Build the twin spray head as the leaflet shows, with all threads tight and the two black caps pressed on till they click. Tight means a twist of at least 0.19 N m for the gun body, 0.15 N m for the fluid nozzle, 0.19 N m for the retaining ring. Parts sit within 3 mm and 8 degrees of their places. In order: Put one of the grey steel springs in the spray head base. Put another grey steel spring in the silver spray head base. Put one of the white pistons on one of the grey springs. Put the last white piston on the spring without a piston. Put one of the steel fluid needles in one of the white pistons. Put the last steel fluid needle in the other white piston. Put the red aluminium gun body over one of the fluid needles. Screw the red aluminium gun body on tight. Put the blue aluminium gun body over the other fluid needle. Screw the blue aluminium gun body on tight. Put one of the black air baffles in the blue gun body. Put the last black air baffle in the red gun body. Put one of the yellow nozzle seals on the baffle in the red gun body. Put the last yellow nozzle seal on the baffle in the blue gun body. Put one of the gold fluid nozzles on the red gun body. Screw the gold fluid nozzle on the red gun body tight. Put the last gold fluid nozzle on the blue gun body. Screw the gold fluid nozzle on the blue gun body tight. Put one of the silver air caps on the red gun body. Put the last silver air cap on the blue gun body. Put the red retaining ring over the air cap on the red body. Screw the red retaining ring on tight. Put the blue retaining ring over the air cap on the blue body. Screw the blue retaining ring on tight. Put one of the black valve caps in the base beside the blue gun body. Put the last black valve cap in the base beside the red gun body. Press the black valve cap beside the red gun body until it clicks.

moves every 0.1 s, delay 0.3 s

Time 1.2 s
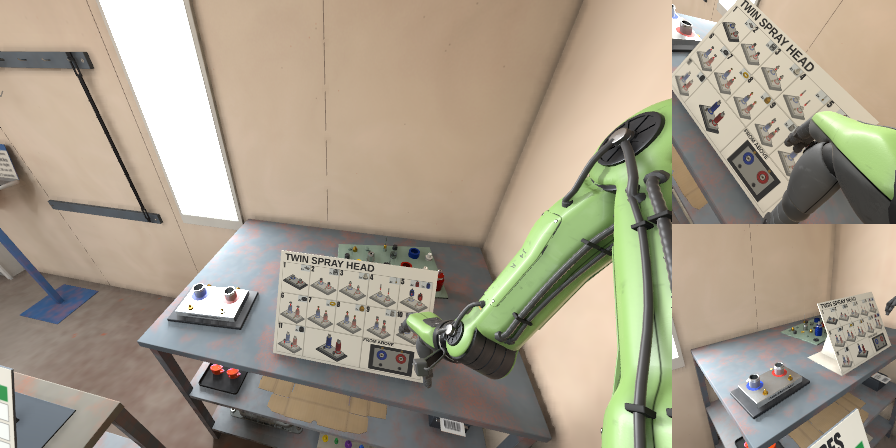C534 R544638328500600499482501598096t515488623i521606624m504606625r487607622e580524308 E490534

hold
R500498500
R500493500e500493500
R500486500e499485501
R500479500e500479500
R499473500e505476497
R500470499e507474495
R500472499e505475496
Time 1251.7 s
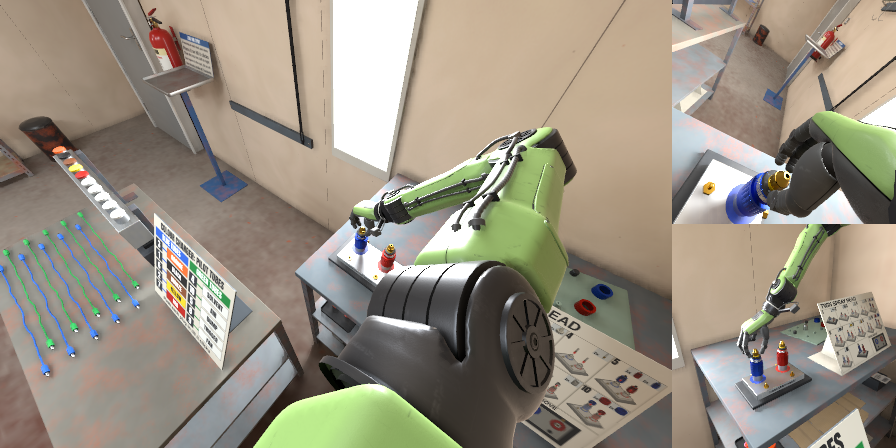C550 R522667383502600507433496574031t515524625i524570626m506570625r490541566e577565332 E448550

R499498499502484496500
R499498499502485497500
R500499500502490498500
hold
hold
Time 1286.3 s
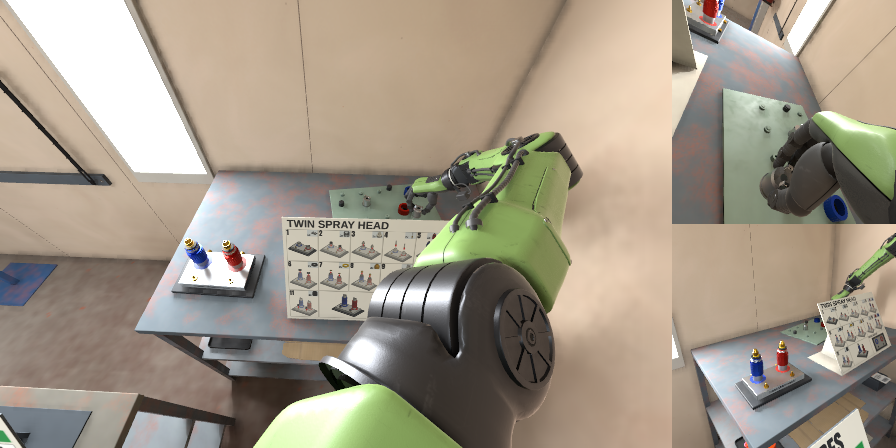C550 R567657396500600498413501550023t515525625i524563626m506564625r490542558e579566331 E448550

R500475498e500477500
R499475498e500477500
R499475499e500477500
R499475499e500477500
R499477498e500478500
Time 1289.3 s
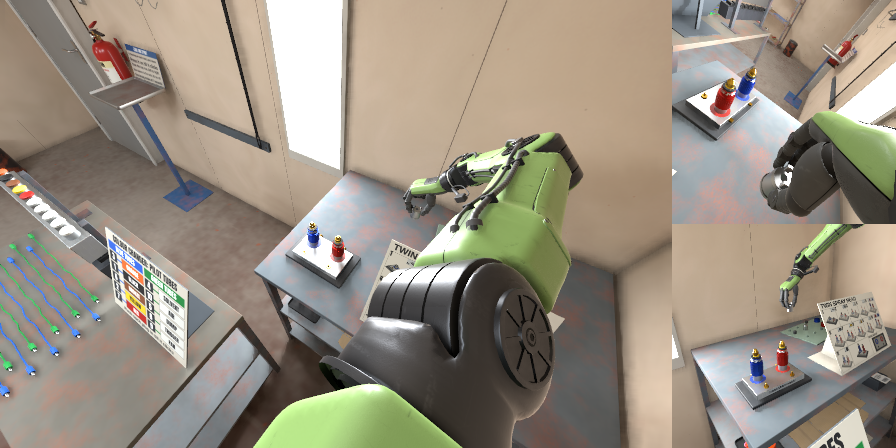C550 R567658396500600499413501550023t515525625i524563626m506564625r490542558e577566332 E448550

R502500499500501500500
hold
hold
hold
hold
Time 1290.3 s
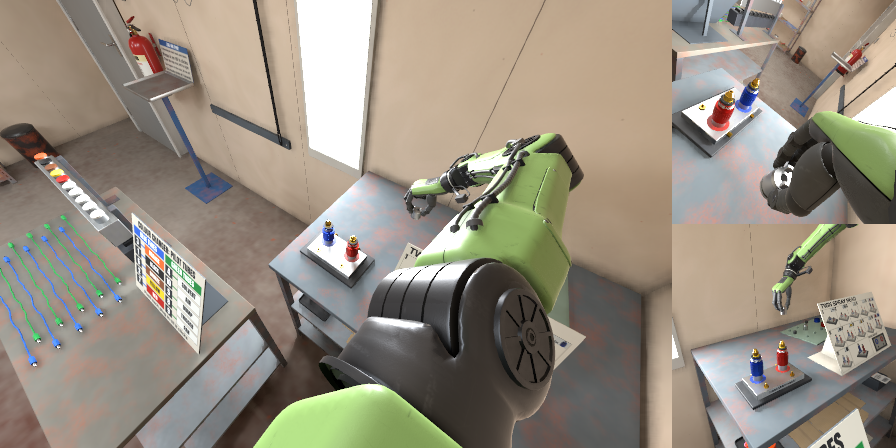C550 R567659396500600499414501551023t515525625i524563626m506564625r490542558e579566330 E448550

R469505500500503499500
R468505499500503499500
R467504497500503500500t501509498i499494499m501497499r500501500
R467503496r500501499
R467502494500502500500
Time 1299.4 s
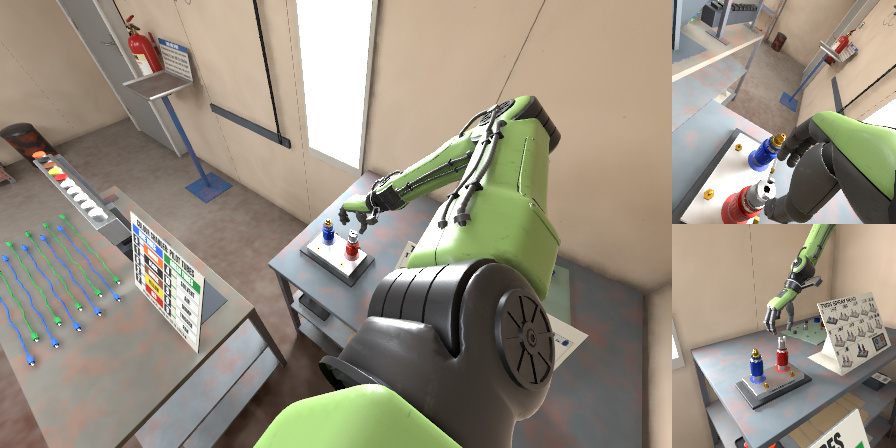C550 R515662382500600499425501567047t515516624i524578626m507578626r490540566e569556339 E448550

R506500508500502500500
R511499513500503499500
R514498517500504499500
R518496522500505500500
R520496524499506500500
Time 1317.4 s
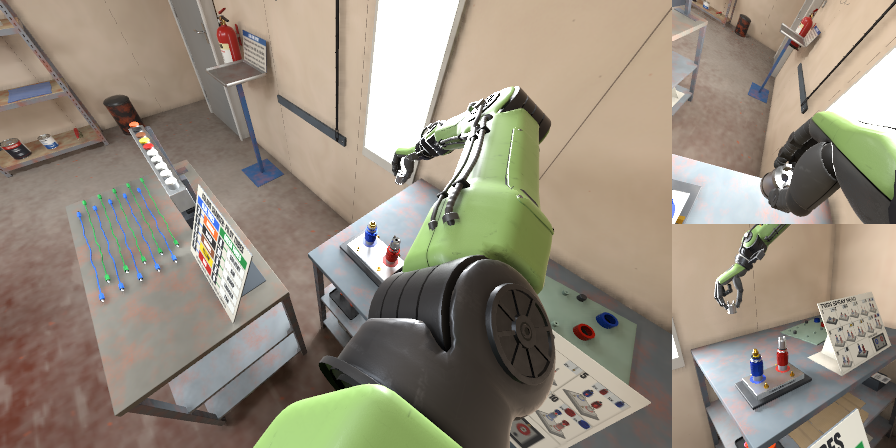C550 R555645422500600499460501592022t514526624i523564625m506564626r490543556e565554341 E448550

R481518481500501500500
R480517481500501500500
R480515480500501500500
R480514479500501500500
R481513478
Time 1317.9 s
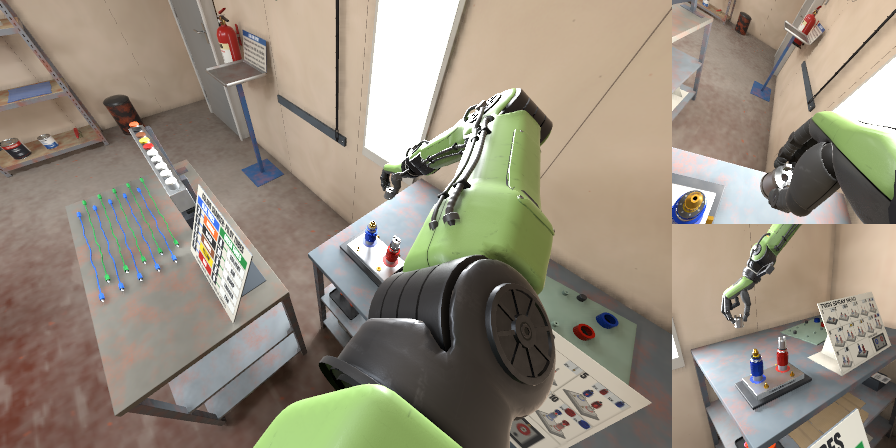C550 R546654413500600499461501592022t514526624i523564625m506564626r490543556e566555341 E448550

R482511479500501500500t500509498i500495499m501495498
R485508481
R489506485
R493504489t501510498
hold
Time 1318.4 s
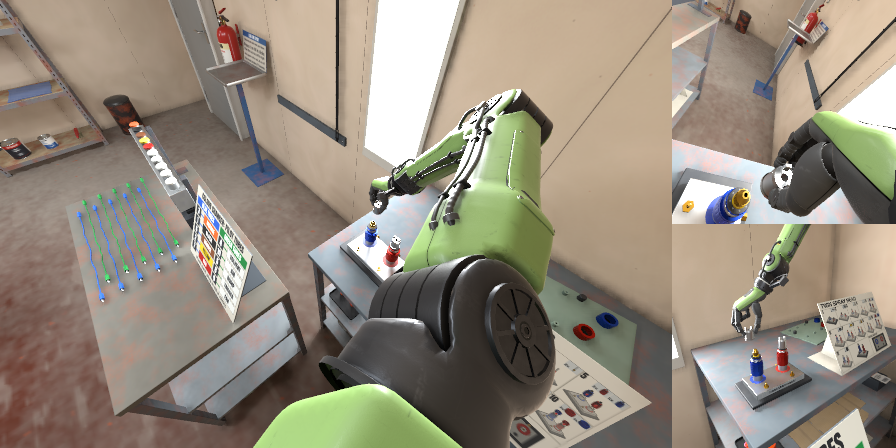C550 R536661403500600500463500593022t514526624i524563626m506564626r490543556e566555341 E448550

R499500498
hold
hold
R500502500
R500507500e499507501
R500512500e499512501
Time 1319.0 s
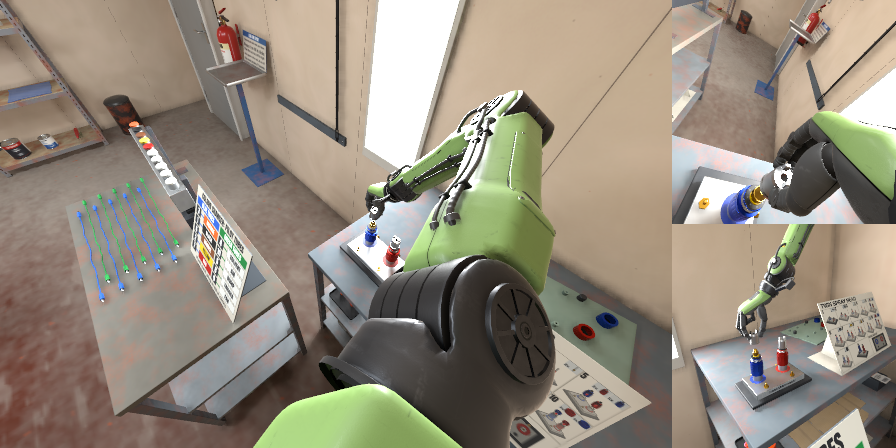C550 R534663399500600499463500593022t514526624i524563626m507564626r490543556e566555340 E448550

R499513500e499512501
hold
hold
hold
hold
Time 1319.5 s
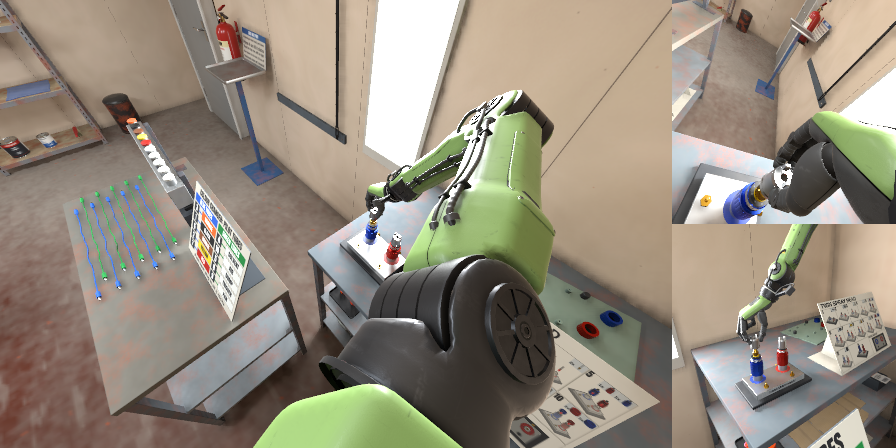C550 R533663399500600499463501593022t514526624i524563626m507564626r490543556e566555340 E448550

Rt502510498i499495498
hold
R501500500500499500500
R501500500500498500500
hold
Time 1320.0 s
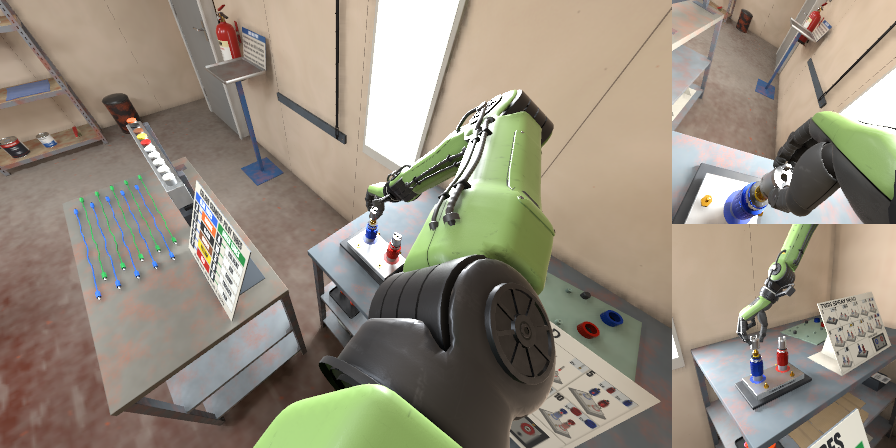C550 R533663399500600499463501593022t515526625i524563625m507564626r490543556e566555340 E448550

R500499500500499500500
hold
hold
hold
hold
R500502499
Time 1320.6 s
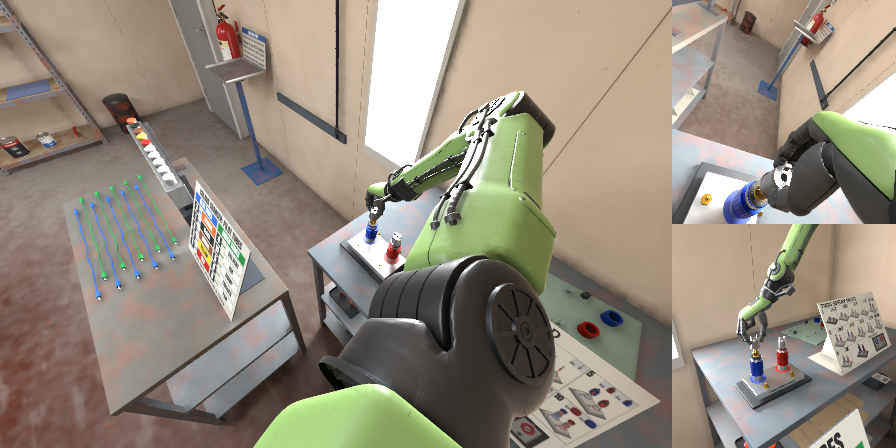C550 R534663399500600499461501592022t515526625i524563625m507564625r490543556e567556340 E448550

R500508499e501509500
R500515500e501515500
R500516501e500517500
R499511501e500512500
R499504500
hold
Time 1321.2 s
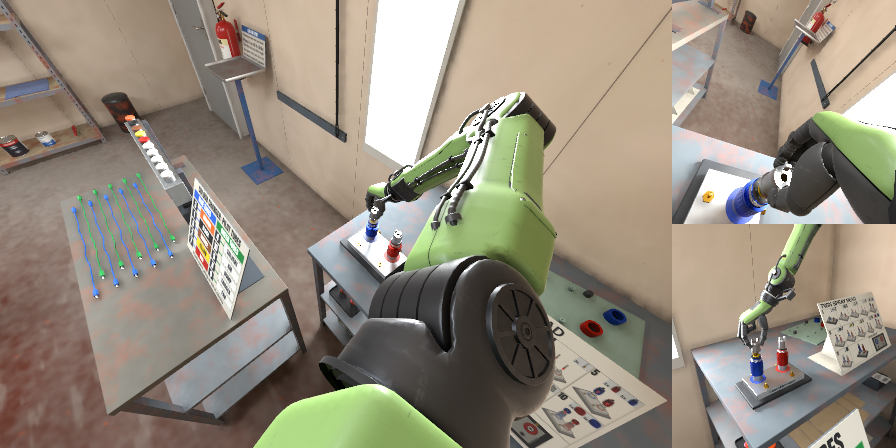C550 R534663399500600499461501592022t515526625i524563625m507564625r490543556e567555340 E448550

hold
hold
hold
hold
hold
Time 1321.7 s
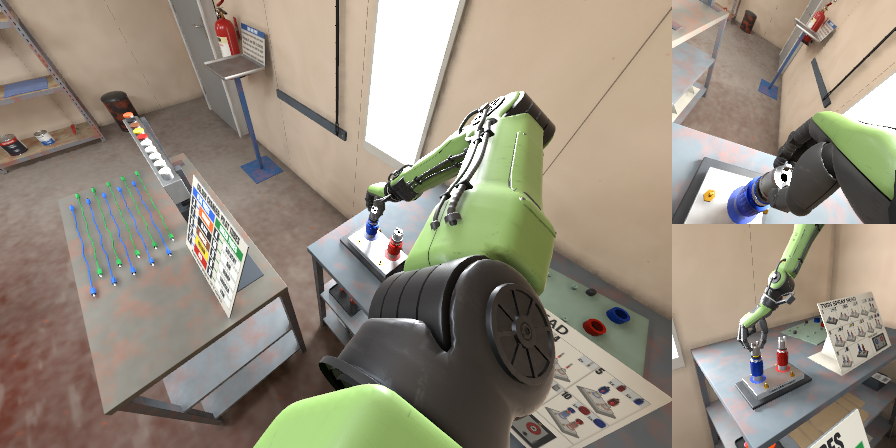C550 R534663399500600499461501592022t515526625i524563625m507564625r490543556e567556340 E448550

hold
R499499499
hold
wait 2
R499501500
R499504500e500505500
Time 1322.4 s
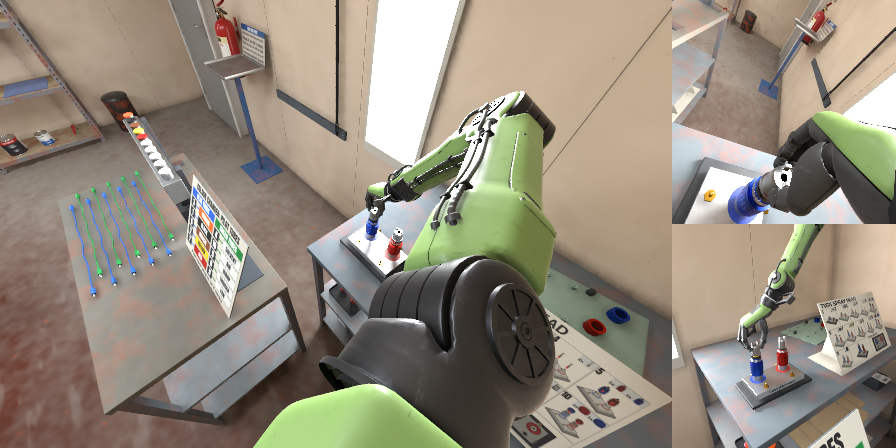C550 R534663399500600499461501592022t515526625i524563625m507564625r490543556e567556340 E448550

R500507500e501508500
R500506500e501506500
hold
R500500499
hold
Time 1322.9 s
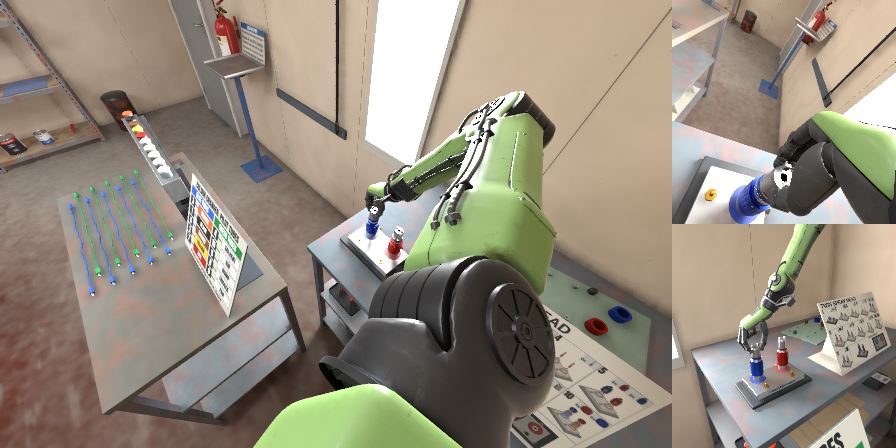C550 R534663399500600499461501592022t515526625i524563625m507563625r490543556e567555340 E448550

hold
Ri499496499
Rt500504499i500498500m500498500
Rt500499500i500501500m500501500
Rt500498500i500502500m500502500
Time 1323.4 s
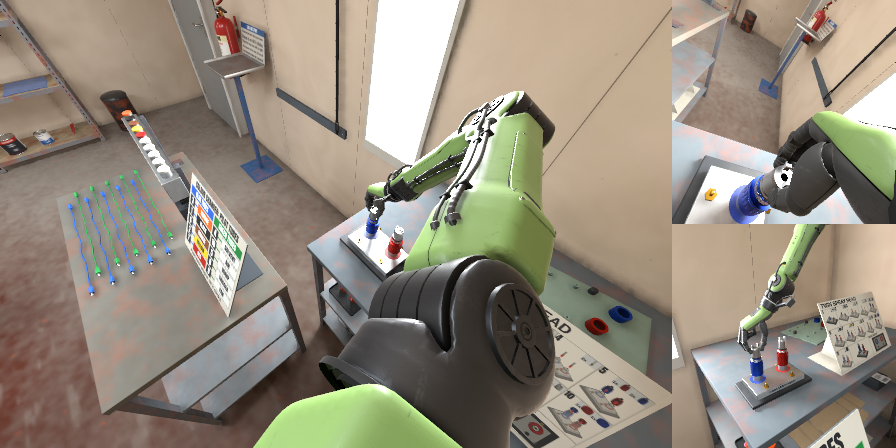C550 R533663399500600499461501592022t515526625i524563625m507563625r490543556e567555340 E448550

Rt500497500i500503500m500503500
Rt500496500i500504500m500504500
Rt500492500i500509500m500510500r500499503
Rt500490500i500514500m500514500r500499505
Rr500499505
Rr500499505
Rr500499505
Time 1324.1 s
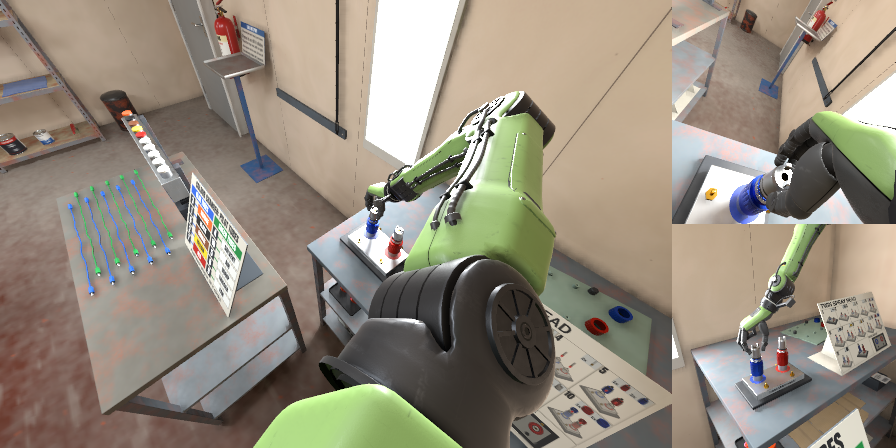C550 R533663399500600499461501592034t515520625i524569625m507570626r490543557e567555340 E448550

Rr500499504
Rm499500500r500499502
hold
hold
R500499500
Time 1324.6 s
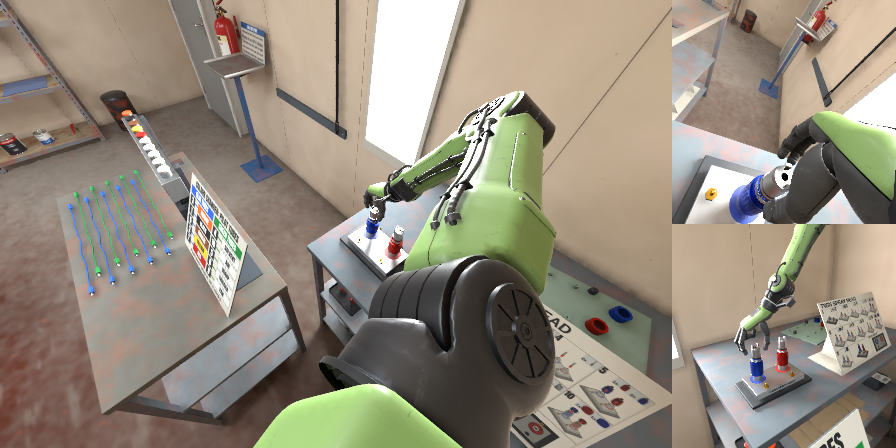C550 R533663399500600499461501592053t515513625i524581625m507581626r490541566e567555340 E448550

R500493500e500494500
R500485500e500486500
R500477499e501480500
R500474499e501477499
R500476499e501477500
R500482499e500482500
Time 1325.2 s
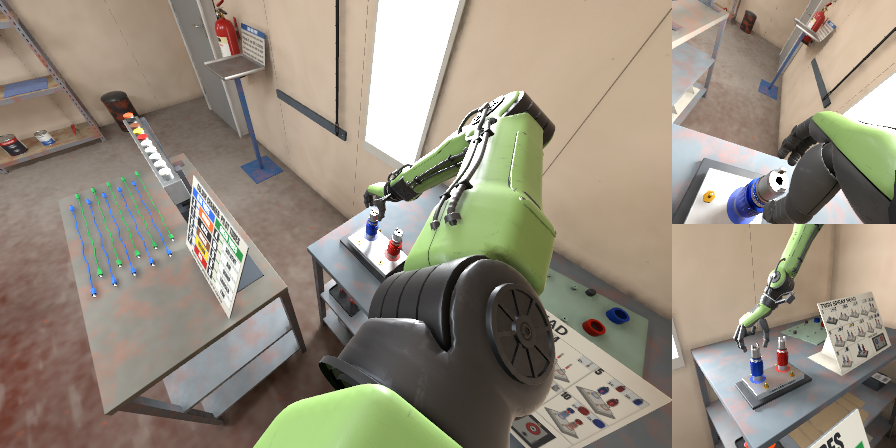C550 R533663399500600499461501592053t515512625i524581625m506581626r490540566e567557340 E448550

R500491499e500491500
hold
hold
R503500503t500496500i500504500m500504500
R506498506500501500500t500495500i500505500m500505500
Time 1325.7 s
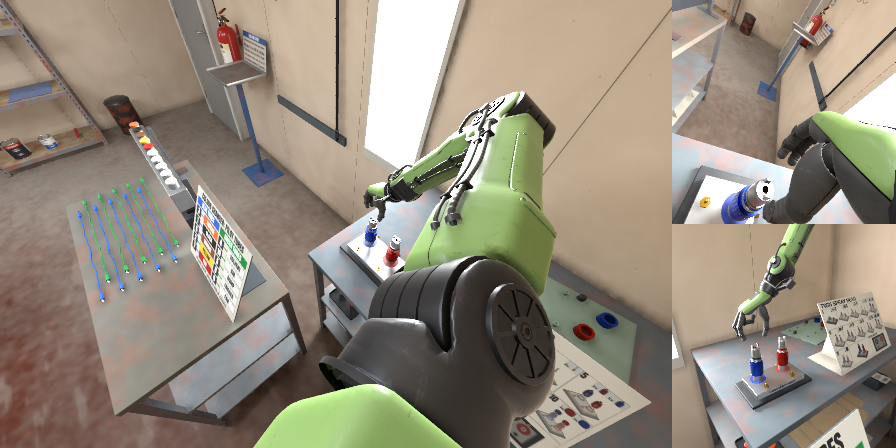C550 R534663399500600499461501592053t515512625i524581625m506581626r490540566e567556340 E448550

R512497510
R516496513500502500500
R521495516500503500500
R524494517500503500500
R526493517500503500500
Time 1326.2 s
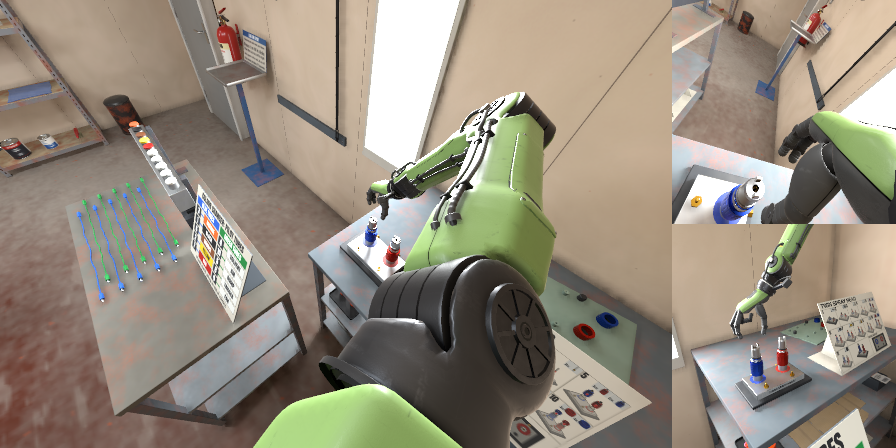C550 R537662402500600499462501592062t515508625i524585625m506585626r490540566e567556340 E448550

R526492515500503500500
R525491514500503500500
R525490513500503500500
R526489513501503499500
R526489512501503499500
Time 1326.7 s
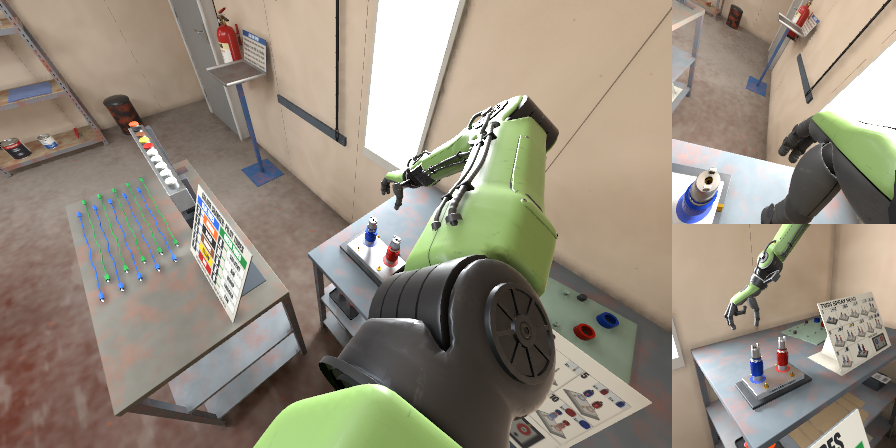C550 R550658410500600499467501594063t515508625i524585625m506586626r490540566e568557339 E448550

R524489511500503500500
R521490509500502500500
R516491507500502500500
R511493504
R506496502
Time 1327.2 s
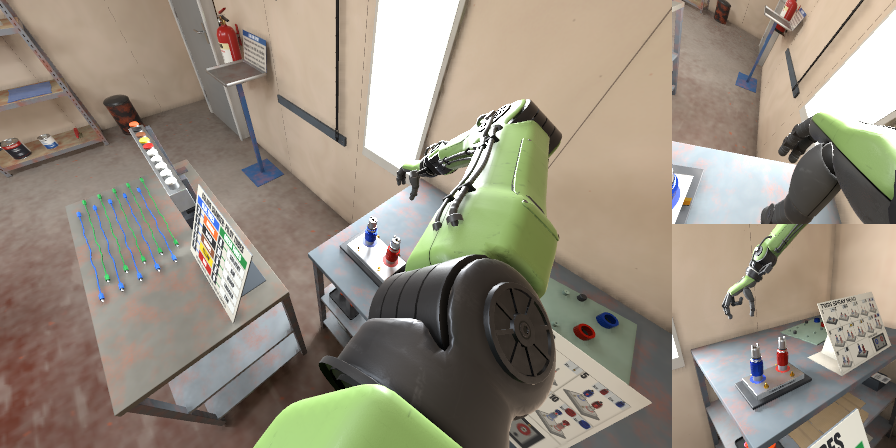C550 R563653417500600499472501596063t515508625i524585625m506586626r490540566e570557338 E448550

hold
hold
hold
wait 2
B500500495
B500500485
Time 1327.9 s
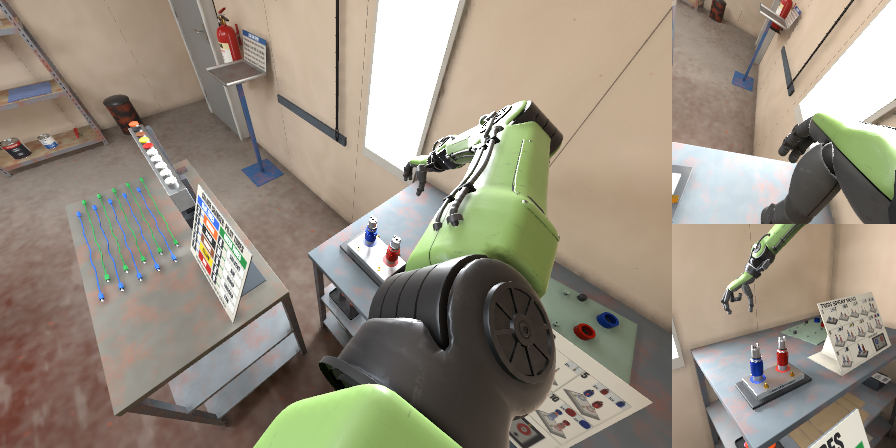C550 R567650418500600499473501596063t515508625i524585625m506586626r490540566e570558338 E448550

B500500472
R502500499 B500500460
B500500450
R502500499 B500500441
R501499499500501500500 B500500433
R501499499 B500500426
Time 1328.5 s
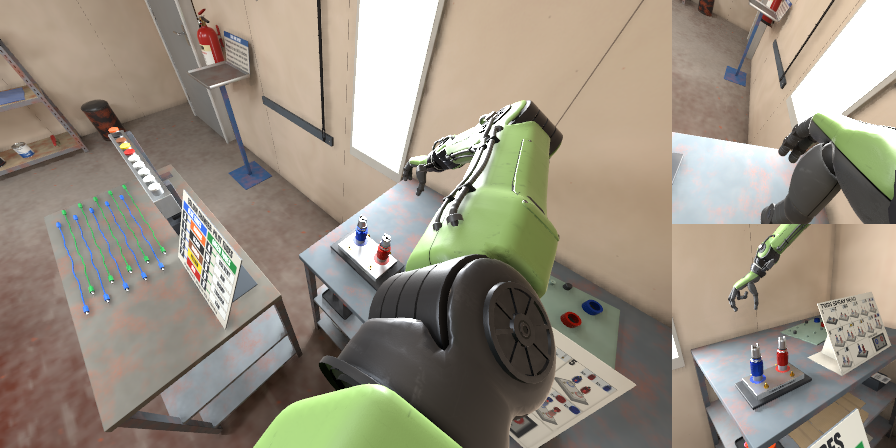C550 R567651418500600499473501596063t515508625i524585625m506586626r490540566e570558338 E448550

B500500422
R501500499 B500500419
B500500418
B500500418
B500500419
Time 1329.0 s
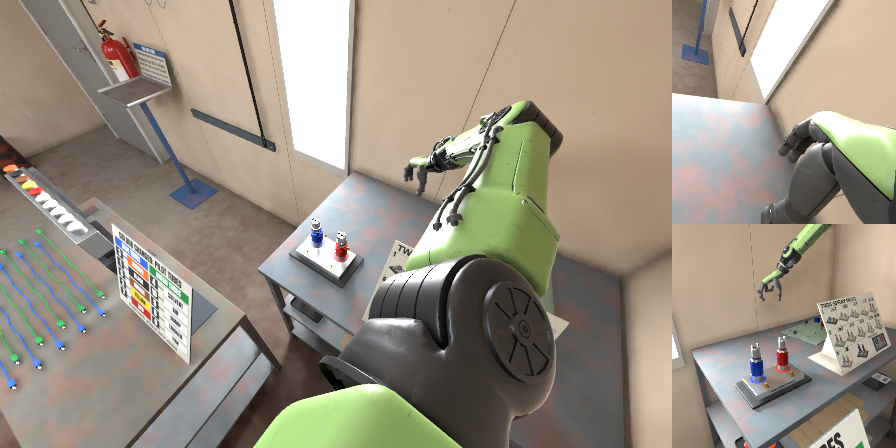C550 R568651418500600499474501597063t515508625i524585625m506586626r490540566e570558338 E448550

B500500423
B500500430
R499500500 B500500437
R498500500 B500500445
B500500454
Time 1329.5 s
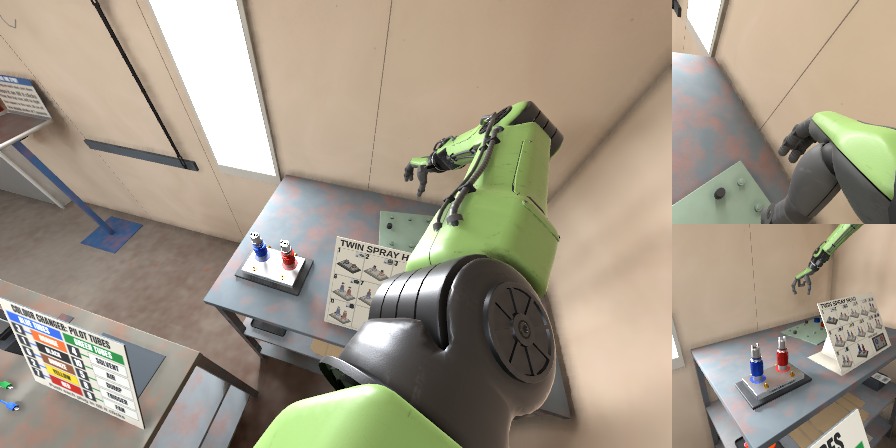C550 R568651418500600499474501597063t515508625i524585625m506586626r490540566e570558338 E448550

B500500465
R498499500 B500500477
B500500489
R497500501
hold
